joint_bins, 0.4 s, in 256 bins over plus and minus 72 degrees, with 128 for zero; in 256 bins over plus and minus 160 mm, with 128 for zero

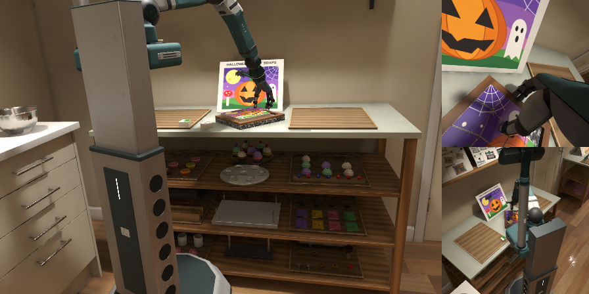R joints 14 70 80 4 11, 657 -128 60, -16 16 -97, 90 -38 -21, 60, tips 15 11 124, 21 87 125, 4 87 125. Torso joints 876. Base. Camera -831 -954 402, 77 56 -31, 57 -82 -6

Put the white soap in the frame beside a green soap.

127 117 148 118 127 138 128 131 128 128 125 128 128 126 128 128 128 128 128
